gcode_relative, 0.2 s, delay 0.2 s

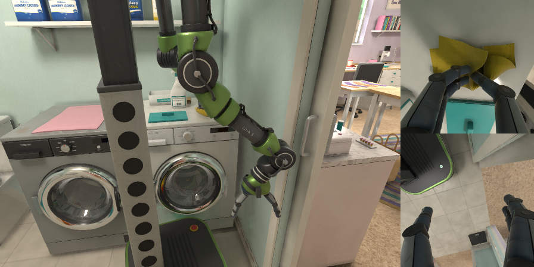R 254 -287 731, 7 -3 -100, 94 -34 8, 126, tips 0 -75 146, 12 74 147, -12 74 147. L 317 432 887, 1 2 -100, -19 -98 -2, 0, tips 0 14 145, 12 -2 146, -12 -1 146. Base. Camera -101 -761 1282, 29 87 -41, 95 -33 -2

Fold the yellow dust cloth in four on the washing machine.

T2 G91 G1 X-0.2 Y-0.9 Z11.0 A2.4 B-0.4 C0.4 S0.0
